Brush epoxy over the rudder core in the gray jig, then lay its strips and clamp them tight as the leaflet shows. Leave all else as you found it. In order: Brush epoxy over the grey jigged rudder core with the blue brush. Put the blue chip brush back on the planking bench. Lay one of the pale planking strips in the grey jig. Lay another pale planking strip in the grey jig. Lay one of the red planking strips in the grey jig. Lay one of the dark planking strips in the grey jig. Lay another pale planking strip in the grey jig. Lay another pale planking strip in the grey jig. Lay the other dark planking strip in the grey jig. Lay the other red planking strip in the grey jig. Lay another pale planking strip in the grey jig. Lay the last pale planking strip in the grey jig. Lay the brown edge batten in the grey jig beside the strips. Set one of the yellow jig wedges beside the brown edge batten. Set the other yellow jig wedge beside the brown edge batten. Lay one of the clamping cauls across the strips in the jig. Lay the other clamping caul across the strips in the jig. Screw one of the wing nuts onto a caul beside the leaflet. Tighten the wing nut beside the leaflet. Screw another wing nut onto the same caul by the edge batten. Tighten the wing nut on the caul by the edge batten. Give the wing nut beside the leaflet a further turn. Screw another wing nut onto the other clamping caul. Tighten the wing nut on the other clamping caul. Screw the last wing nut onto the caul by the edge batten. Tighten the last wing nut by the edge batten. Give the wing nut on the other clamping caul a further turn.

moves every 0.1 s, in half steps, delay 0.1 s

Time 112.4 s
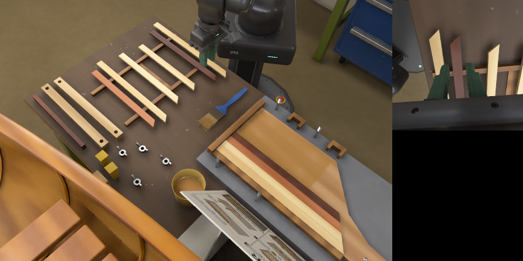C558 R506697435499600497431497427023e542559469

R455524583506500498500
R460530571
R472526549
R481518530
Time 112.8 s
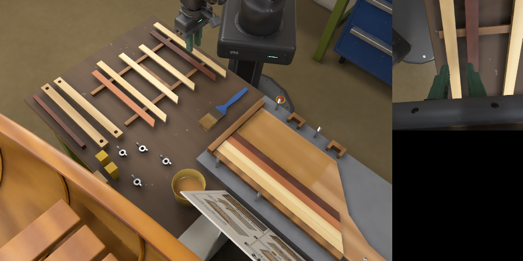C558 R497703452501600499431500427023e533561468

R491510513
hold
hold
hold
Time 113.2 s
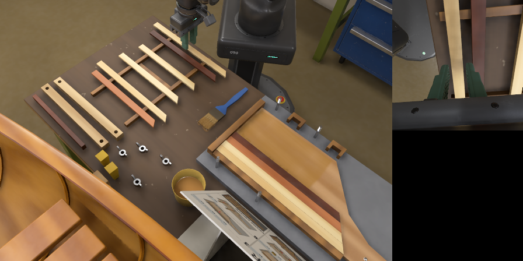C558 R495704455500600500432500427023e531561467

hold
hold
R502500499
R504500499
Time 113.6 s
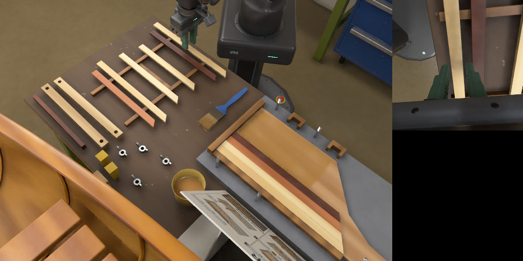C558 R495704455500600500432500427023e531561467

hold
hold
R500500500
R500502500
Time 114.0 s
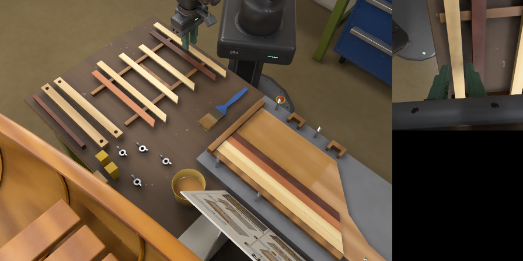C558 R495704454500600500432500427023e531562467

R502508499
R502514499500502500500
R502516499
R500516500
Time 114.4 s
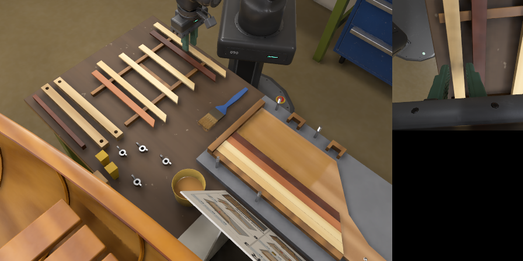C558 R495707454500600500431500428023e529563464

hold
hold
hold
R502500501500500500476
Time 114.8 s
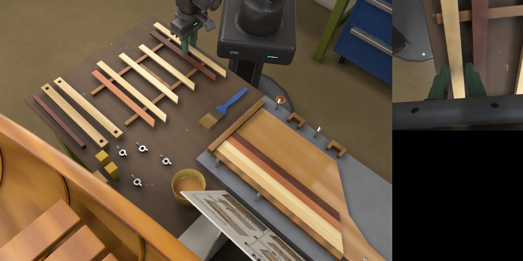C558 R495708454500600500431500428023e528563463

hold
hold
hold
hold
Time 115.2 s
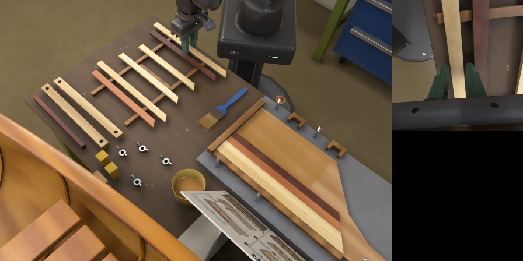C558 R495709454500600500431500428019e527563463

hold
hold
hold
R509474487
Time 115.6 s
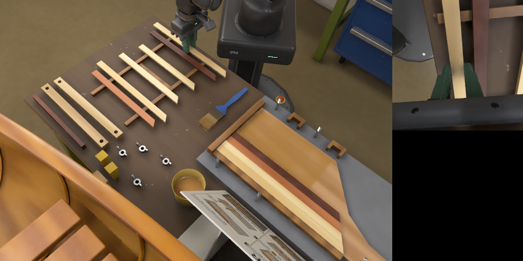C558 R495709454500600500431500428017e527563463

R519450470
R534440449
R545446429497500503500
R553462415495500504500
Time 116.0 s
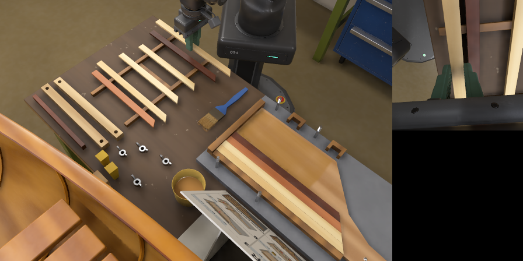C558 R500698446499600500431499428017e542559471

R558482409495500504500
R559494405495500504500
R560500402494500502500
R560500402492498502500
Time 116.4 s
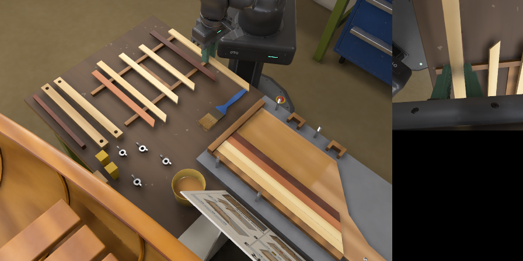C558 R513694426495600497431494428017e547559467

R558500403493500504500
R558500403495500504500
R560502402495500504500
R560502402493500504500
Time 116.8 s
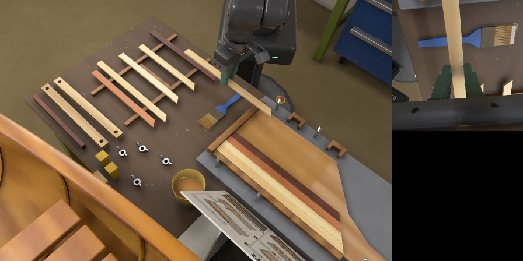C558 R525694405492599493432489428017e552562457

R559502405493500504500
R559500405494500502500
R558500403495500504500
R558500403495498504500
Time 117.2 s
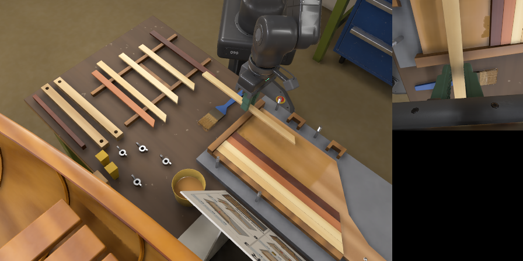C558 R538694384489599489432484429017e558566446

R559500405495498504500
R557502407493500504500
R555502408493500504500
R551508415
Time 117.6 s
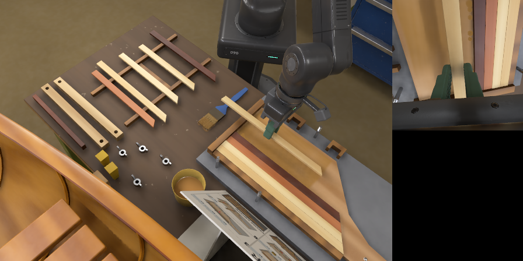C558 R551695363485598485433479429017e565572434

R544516427498500501500
R532520452
R518520474
R506512490
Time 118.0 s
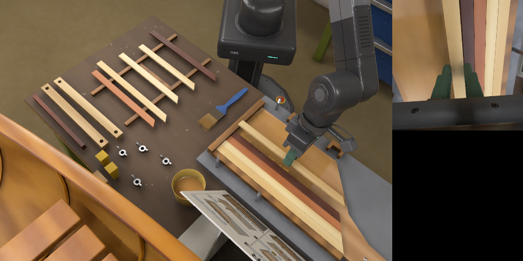C558 R560699349484598484433478429017e569579425

hold
R499498502
hold
hold
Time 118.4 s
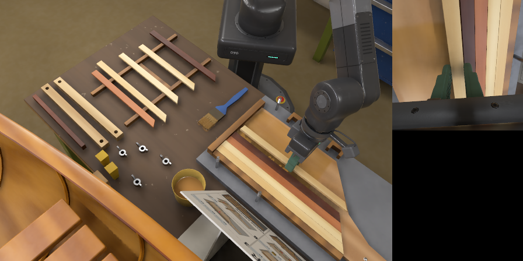C558 R560700348485598484433478429017e569579425

hold
R499498502
R497498505
hold
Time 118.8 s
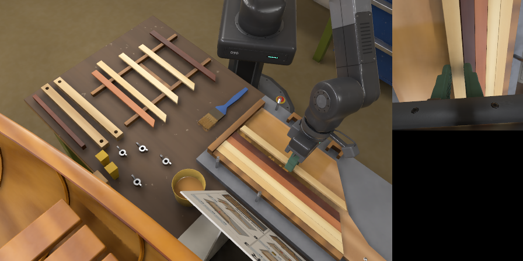C558 R560700348485598484433478429017e569579425

hold
hold
R495508504
R491518507
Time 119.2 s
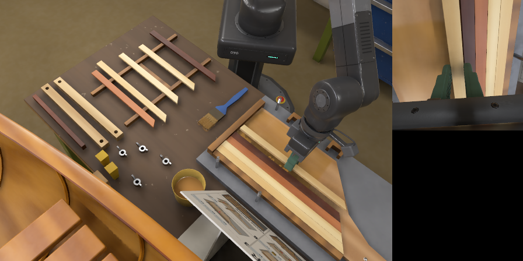C558 R560700348485597484433478429017e569579425

R491518507498502501500
R493508504498502501514
R495500504500500500506
hold
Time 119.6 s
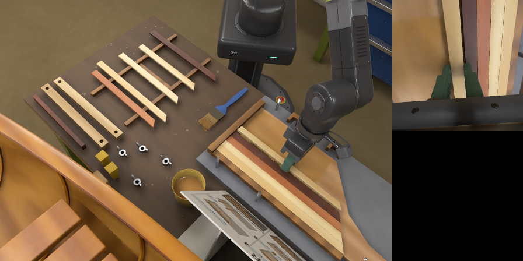C558 R558703349484597484433477430017e569580424

hold
hold
R501500502
hold
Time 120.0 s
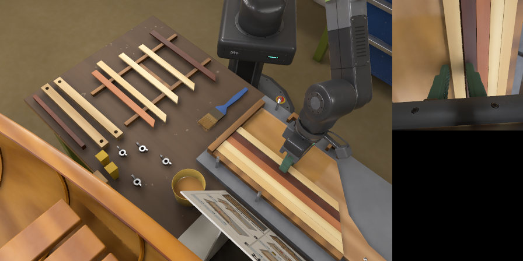C558 R558703349484597484433477430023e569580424

R498498499
R495498497
R493500496
R493500498
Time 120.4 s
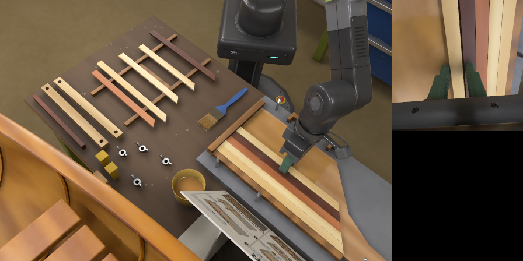C558 R558703349484597484433477430024e569581423

R499500502
R502496508
R499482511
R493468512
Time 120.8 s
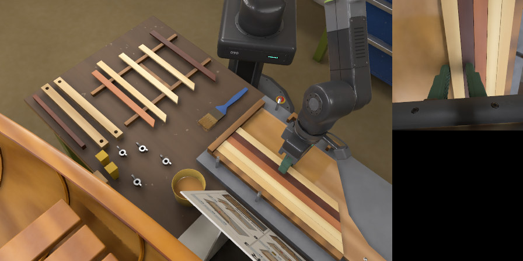C558 R557703349484597484433478430023e568579424

R491468511
R494478508
R497488505
hold
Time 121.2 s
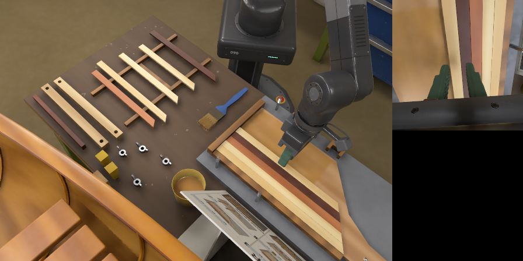C558 R556697351484597484433477430023e567577428

hold
hold
hold
hold
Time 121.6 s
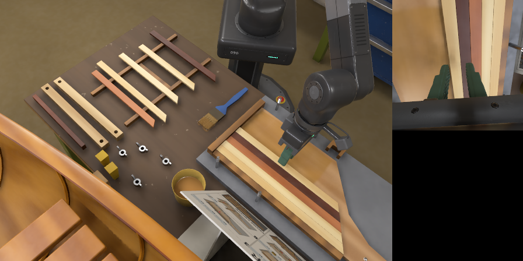C558 R556697351484597484433477430023e567577428

hold
hold
hold
hold
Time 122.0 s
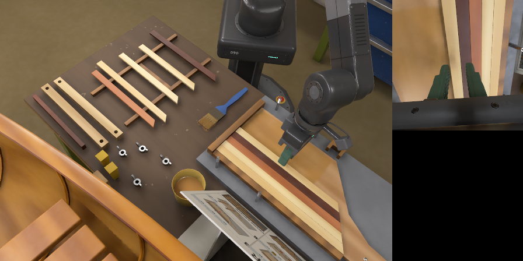C558 R556697351484597484433477430023e567577428

hold
hold
hold
hold
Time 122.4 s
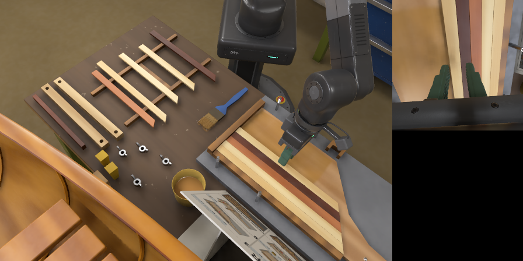C558 R556697351484597484433477430023e567577428

hold
hold
hold
hold
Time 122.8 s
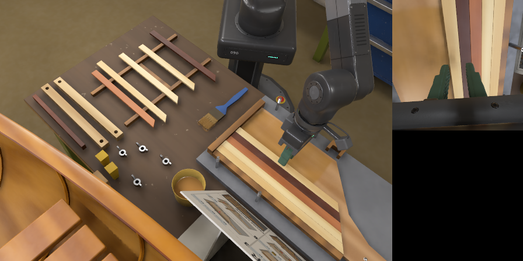C558 R556697351484597484433477430023e567577428

hold
hold
hold
hold
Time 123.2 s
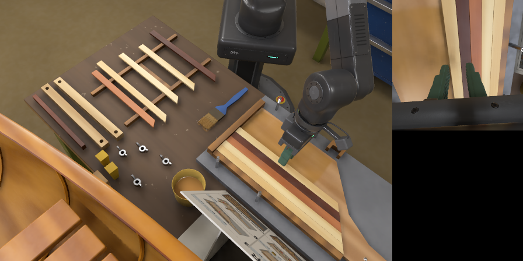C558 R556697351484597484433477430023e567577428

hold
hold
hold
hold
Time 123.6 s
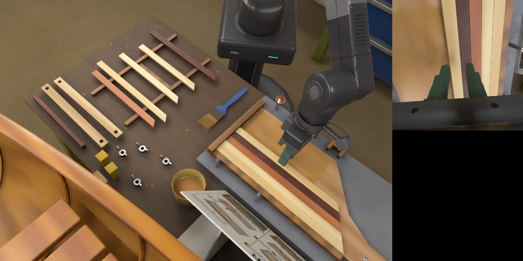C558 R556697351484597484433477430023e567577428

hold
hold
hold
hold
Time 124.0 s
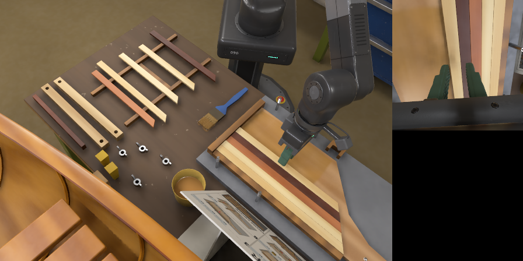C558 R556697351484597484433477430023e567577428

hold
hold
hold
hold
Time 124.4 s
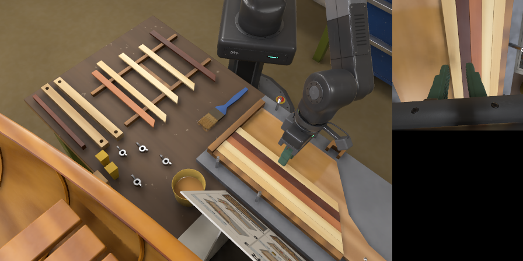C558 R556697351484597484433477430023e567577428

hold
hold
hold
hold
